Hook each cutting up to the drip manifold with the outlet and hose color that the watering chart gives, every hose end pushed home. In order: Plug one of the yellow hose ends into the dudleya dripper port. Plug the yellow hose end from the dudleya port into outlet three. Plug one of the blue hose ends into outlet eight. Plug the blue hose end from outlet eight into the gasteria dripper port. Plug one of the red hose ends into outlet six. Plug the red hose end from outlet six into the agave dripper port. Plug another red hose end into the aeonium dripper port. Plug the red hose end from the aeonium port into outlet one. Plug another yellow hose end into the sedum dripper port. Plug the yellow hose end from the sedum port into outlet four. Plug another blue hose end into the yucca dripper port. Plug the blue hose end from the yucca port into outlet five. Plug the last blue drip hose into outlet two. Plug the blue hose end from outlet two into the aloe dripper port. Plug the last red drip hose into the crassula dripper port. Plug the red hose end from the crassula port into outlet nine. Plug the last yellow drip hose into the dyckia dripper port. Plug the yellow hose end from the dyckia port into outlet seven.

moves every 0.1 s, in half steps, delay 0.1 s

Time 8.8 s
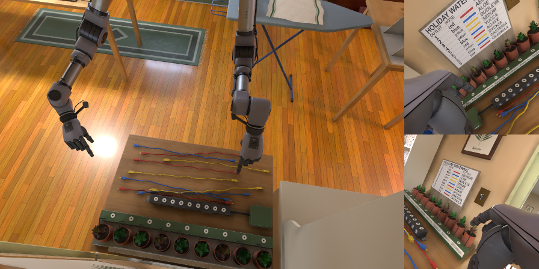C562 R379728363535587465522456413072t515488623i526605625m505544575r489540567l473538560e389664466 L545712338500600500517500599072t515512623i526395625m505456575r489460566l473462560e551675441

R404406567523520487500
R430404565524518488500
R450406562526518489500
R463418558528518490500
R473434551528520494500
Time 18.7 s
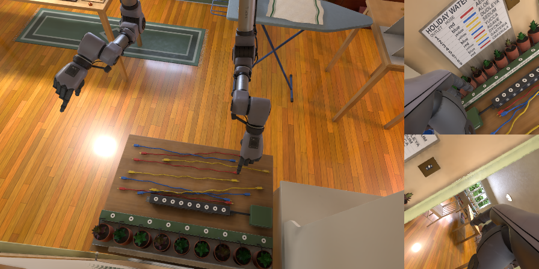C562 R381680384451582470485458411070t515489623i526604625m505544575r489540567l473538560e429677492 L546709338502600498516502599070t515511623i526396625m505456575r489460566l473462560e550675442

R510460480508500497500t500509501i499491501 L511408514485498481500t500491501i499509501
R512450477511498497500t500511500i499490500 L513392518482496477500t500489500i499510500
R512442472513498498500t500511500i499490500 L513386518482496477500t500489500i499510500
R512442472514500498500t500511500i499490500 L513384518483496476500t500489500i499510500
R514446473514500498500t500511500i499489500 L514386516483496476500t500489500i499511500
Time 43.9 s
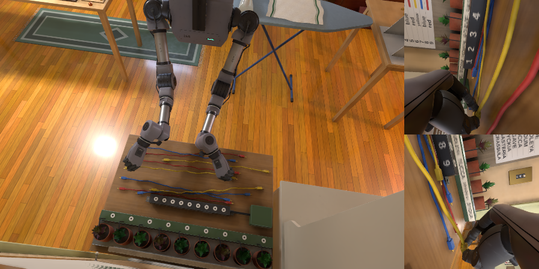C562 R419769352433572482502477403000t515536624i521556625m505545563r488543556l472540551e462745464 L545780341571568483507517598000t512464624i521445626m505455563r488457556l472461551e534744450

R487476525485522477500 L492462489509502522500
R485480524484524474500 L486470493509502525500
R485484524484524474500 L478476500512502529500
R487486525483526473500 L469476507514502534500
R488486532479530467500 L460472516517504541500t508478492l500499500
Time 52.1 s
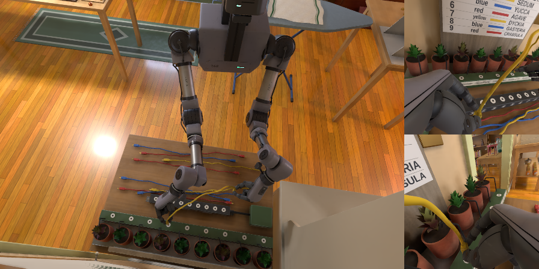C562 R469766289511573433401511495000t515537624i521556625m505545563r488543556l472540551e497739403 L544751316436572526517479596000t515465624i521445626m505455563r488457555l472460551e575742402

R501510498
R500512500
R500512500
R500512500
hold
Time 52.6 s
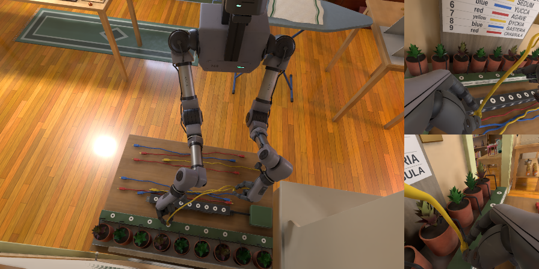C562 R469769288511573433401510495000t515537624i521556625m505545563r488543556l472540551e496739403 L544751316436572527517479596000t515465624i521445626m505455563r488457555l472460551e575742402

R499506502
hold
hold
R500504500
Lt504477491i498522489
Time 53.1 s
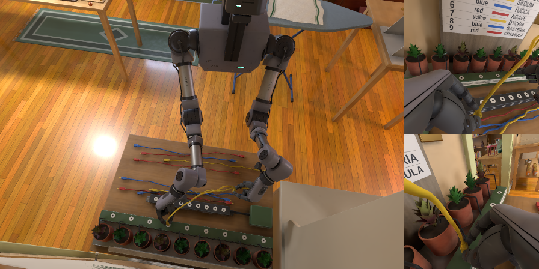C562 R469769288511573433401510495000t516536624i521556625m505545563r488543556l472540551e496739403 L544751316436572526517479596000t515465624i521445626m505455563r488457555l472460551e575742402

hold
hold
R500510500
R502516501
R502516501
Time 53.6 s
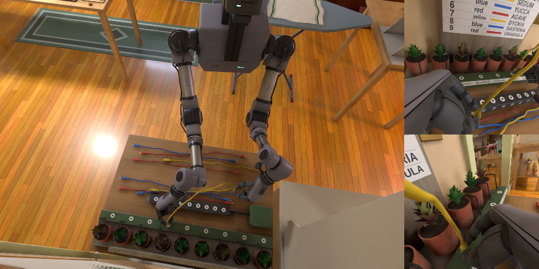C562 R469769288511573433401510495000t516536624i521556625m505545563r488543556l472540551e496739403 L544751316436572526517479596000t513464624i521445626m505455563r488457555l472460551e575742402

R502516501
R501516503
R503518504
hold
R504518502t504523490i498478489
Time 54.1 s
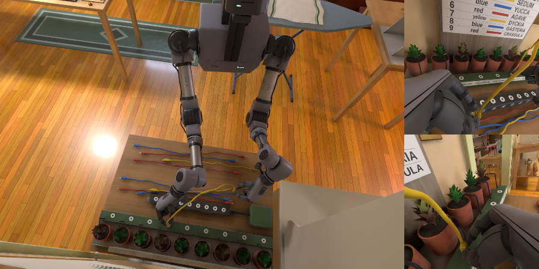C562 R469770288511573432401510495000t517536624i521556625m505545563r488543556l472540551e496739403 L544751316436572526517479596000t513464624i521445626m505455563r488457555l472460551e575742402

Lt507478491
R503520504
hold
R501516503
hold
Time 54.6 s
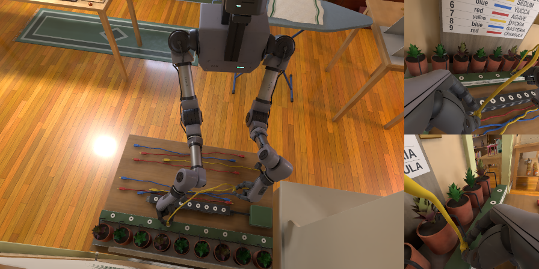C562 R469771288511573432401510495000t516536624i521556625m505545563r488543556l472540551e496740403 L544751316436572526517479596000t514464624i521445626m505455563r488457555l472460551e575742402

R502518501
hold
R503518504
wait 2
R504514502t503518494i499484493 L503500504
R502512501t501506498i500494498 L506500505500502500500
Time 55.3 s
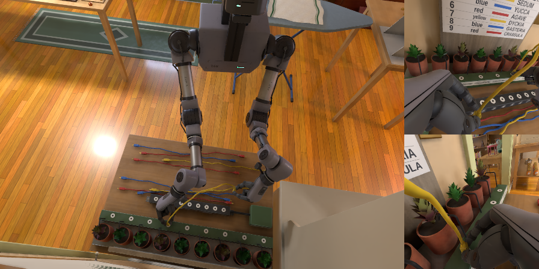C562 R469771288511573432401510495000t516536624i521556625m505545563r488543556l472540551e496740403 L544751316436572526517479596000t514464624i521445626m505455563r488457555l472460551e575742402

R502512501t500499500i500501500 L509500505
R502510505 L509500505500502500500
R500494518502498501500t500499500 L508500506
R497480532504496505500i500500499 L508500506500502500500
R495476536508488511500t500497500i500502500 L510500507
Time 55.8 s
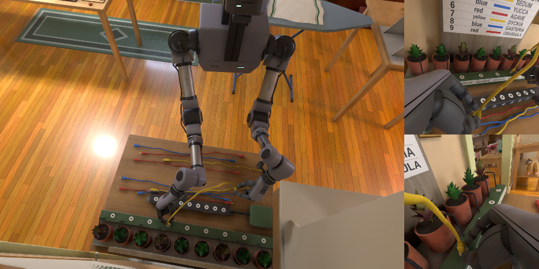C562 R469771291511574433401510494002t516534624i521558625m505545563r488543556l472540551e496741404 L546751317437572527518479596000t514464624i521445626m505455563r488457555l472460551e577743403

R493476530512480520500t500494500i501506500m500499504r500498504l500499503 L512500506500504500500
R488476528516472526500m500498507r500499505l500499504 L512500506500504500500
R485476528519466532500t499497500i500504500m500498507r500499505l500499504 L512500506500504500500
R482474536523460539500m500500506r500499505l500499504 L512500508t507478492
R480470544525454542500m500501504r500499505l500499504 L513500509500504500500
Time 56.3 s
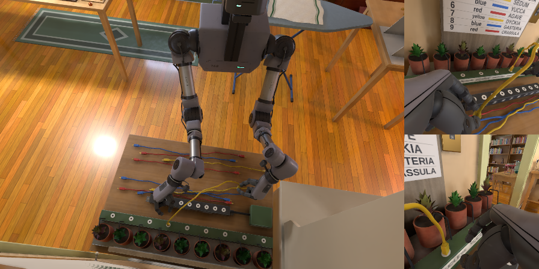C562 R466765300508584447405490471010t515529624i522564625m505543570r488542561l473539555e497746411 L549751319438572529521480596000t514465624i521445626m505455563r488457555l472460551e580744403

R475466561527454543500m500501503r500499504l500499503 L513500509
R468464578524458540500l500499502 L512500508502504501500
R465468594517472529500 L510500507
R463472607509486514500 L509500505500502500500
R463468609505492507500 L509500505
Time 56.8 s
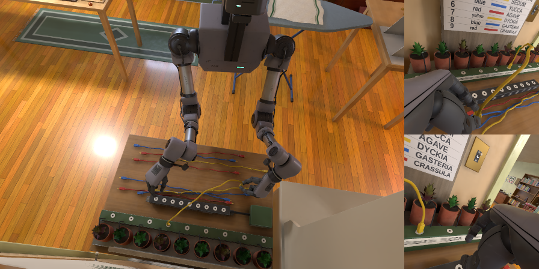C562 R457755323494593464428471437011t515528624i522564625m505544574r489540566l473537559e494756426 L553751322438572531524479595000t515465624i521445626m505455563r488457555l472460551e583745404

R465460606504494505500 L506500505500502500500
R471454595504494505500 L505500503
R477456583504494505500 L505500503500502500500
R484464561504496505500
R490476542504498505500 L504500502
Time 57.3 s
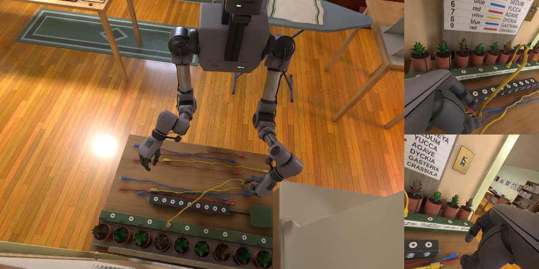C562 R450745347491594466433469432011t515528624i522564625m505544574r489540566l473537559e488761438 L554751323439572532525479594000t515465624i521445626m505455563r488457555l472460551e585745404

R493488521
R497496505
hold
hold
hold
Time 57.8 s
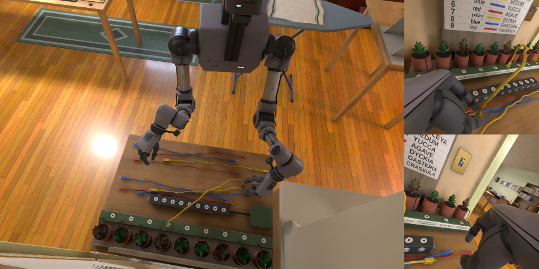C562 R449743349490594467434469432011t515528624i522564625m505544574r489540566l473537559e488761438 L555751323439572532525479595000t515465624i521445626m505455563r488457555l472460551e585745404

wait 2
R500500500 B504498495
B514492483
B527485469
L492496494 B533482461
B531483463
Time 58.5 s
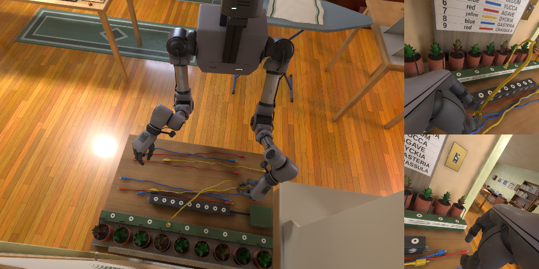C562 R441743349489594468431469435011t515528624i522564625m505544574r489540566l473537559e483761435 L545751318440572535529479593000t515465624i521445626m505455563r488457555l472460551e579745397

B519490478
hold
hold
hold
hold
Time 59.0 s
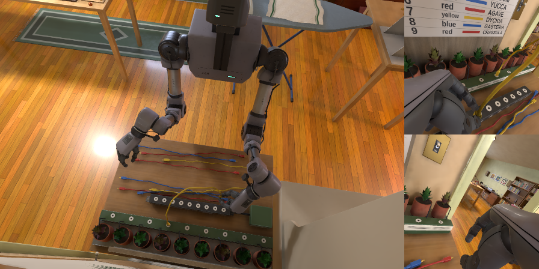C562 R428743347486594469426469440011t515528624i522564625m505544574r489540566l473537559e476761431 L529751309443572539536479591000t515465624i521445626m505455563r488457555l472460551e569745386

hold
hold
hold
hold
Lt507477491
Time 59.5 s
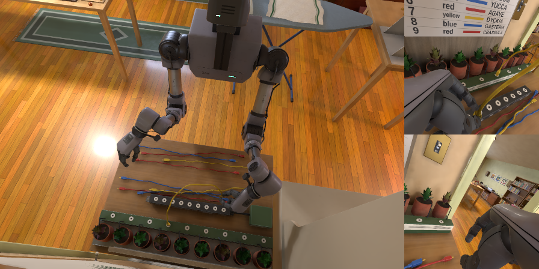C562 R427743347486594469426469440011t515528624i522564625m505544574r489540566l473537559e476761431 L529751309443572539536479591000t515465624i521445626m505455563r488457555l472460551e569745386

hold
hold
hold
L491514491500506500500
L482530479500514500500
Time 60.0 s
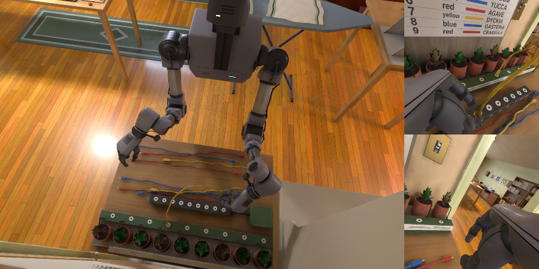C562 R427743347486594469426469440011t515528624i522564625m505544574r489540566l473537559e476761431 L529751309443572539536479591000t515465624i521445626m505455563r488457555l472460551e568745385

L471546469500518500500
L466556466500518500500
L468552474500512500500
L475544483
L482530491498500499500
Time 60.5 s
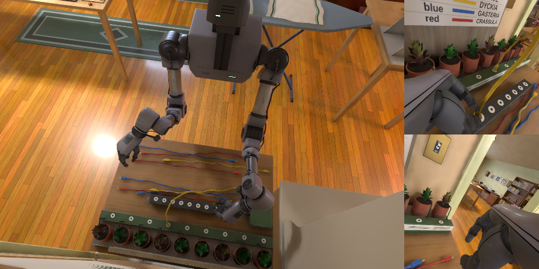C562 R427743347486594469426469440011t515528624i522564625m505544574r489540566l473537559e476761431 L522763302449572547549479585000t515465624i521445626m505455563r488457555l472460551e566738378

L489516494
L496504495
L499502497
L500500500
hold
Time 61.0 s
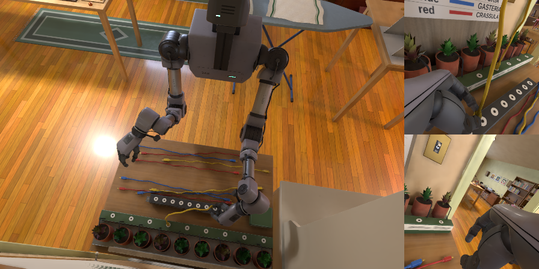C562 R427743347486594469426469440011t515528624i522564625m505544574r489540566l473537559e476761431 L520766300449572547548479585000t515465624i521445626m505455563r488457555l472460551e565738378

hold
hold
hold
L489504508494500503500
L479508514487500507500
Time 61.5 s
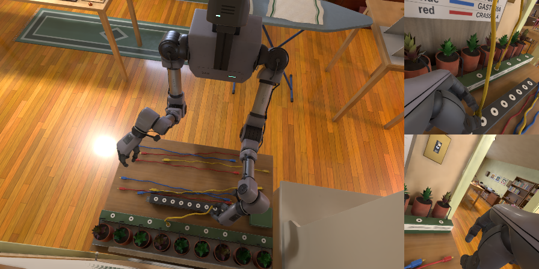C562 R427743347486594469426469440011t515528624i522564625m505544574r489540566l473537559e476761431 L519766301449572546548480585000t515465624i521445626m505455563r488457555l472460551e564739379

L476512517487500507500
L481510510492500507500
L491508504495500504500
L497508501
L500508500
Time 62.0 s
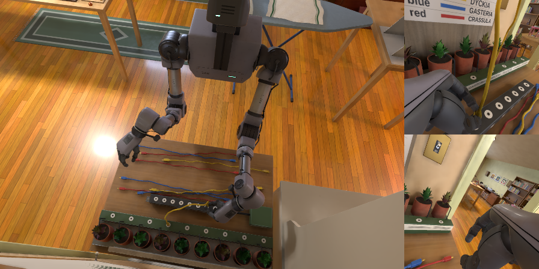C562 R427743347486594469426469440011t515528624i522564625m505544574r489540566l473537559e476761431 L515769303445573540549489586000t515465624i521445626m505455563r488457555l472460551e563742384

L500510500
L500512500
L500512500
L500508500t504477491
hold
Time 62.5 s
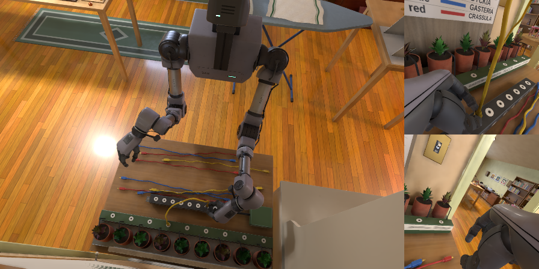C562 R427743347486594469426469440011t515528624i522564625m505544574r489540566l473537559e476761431 L515771303445573540549489586000t516465624i521445626m505455563r488457555l472460551e563743384

hold
hold
hold
hold
hold
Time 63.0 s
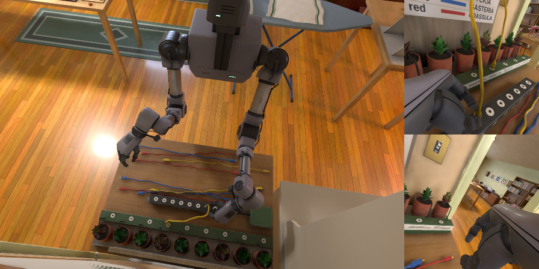C562 R427743347486594469426469440011t515528624i522564625m505544574r489540566l473537559e476761431 L515771303445573540549489586000t515465624i521445626m505455563r488457555l472460551e563743384

hold
hold
L499506502
L499510502
L498514504
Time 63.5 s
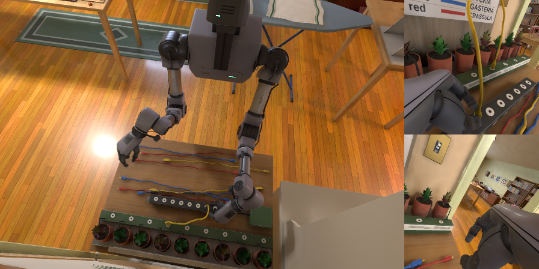C562 R427743347486594469426469440011t515528624i522564625m505544574r489540566l473537559e476761431 L515772303445573540549489586000t515465624i521445626m505455563r488457555l472460551e563743384

L499514506
L498516508
L497516510
hold
hold
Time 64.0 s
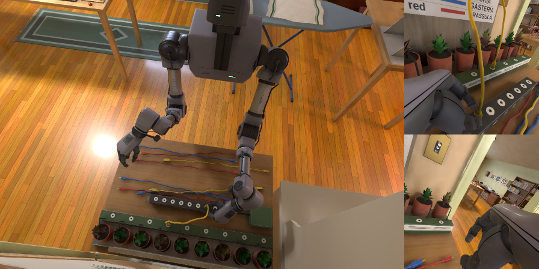C562 R427743347486594469426469440011t515528624i522564625m505544574r489540566l473537559e476761431 L515773303445573540549490587000t516465624i521445626m505455563r488457555l472460551e563743385

L499512506
L499514506
L499514506
L499514506t502477491
L499516506
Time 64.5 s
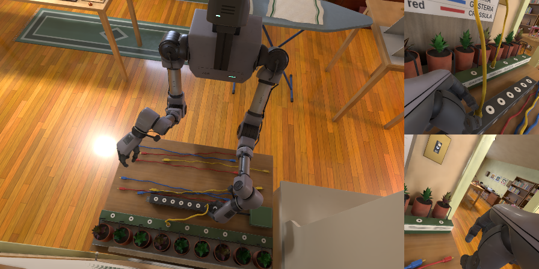C562 R427743347486594469426469440011t515528624i522564625m505544574r489540566l473537559e476761431 L515773303445573540549490587000t516465624i521445626m505455563r488457555l472460551e563743385

hold
L499516506
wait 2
L499512506t501487496i499512495
L499508506t500499500i500501500
Lt500501500i500499500
L500508504
L511494497t500501499i500500499
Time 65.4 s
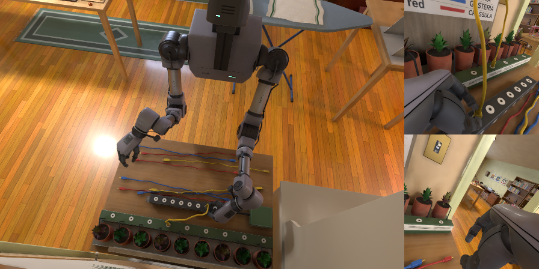C562 R427743347486594469426469440011t515528624i522564625m505544574r489540566l473537559e476761431 L515774304445573540549489587002t515467624i521443626m505455563r488457555l472460551e563743385

L524480492t500501500
L543466500t500504500i500498499
L553458514t500506500i501494499m500501505r500502504l500502504
L565454531t500504500m500502507r500501505l500501504
L568452542m500502508r500500506l500501505
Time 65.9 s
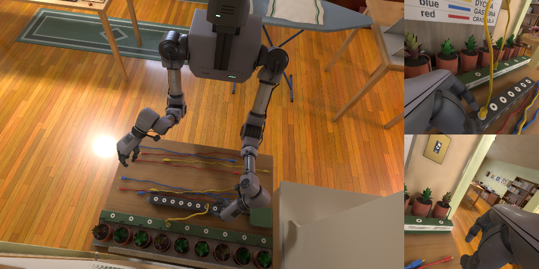C562 R427743347486594469426469440011t515528624i522564625m505544574r489540566l473537559e475761431 L524767305445573540549489587009t515471624i522438625m505456565r488458558l473461553e570746386

L567456544m500500506r500501506l500501504
L561466538m500499504l500501504
L546478528r500501503
L530486520m500500502r500500502
L515494510m500500501
